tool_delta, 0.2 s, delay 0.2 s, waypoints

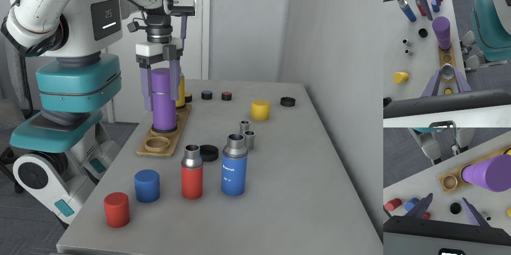R -82 332 876, 0 100 0, 63 0 77, 92. L -61 252 1214, -6 91 -42, -99 0 14, 41. Base. Camera 501, 0 43 90, 100 0 0

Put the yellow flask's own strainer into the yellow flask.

R501500501500500500500 L489501512500500500490 B500500500
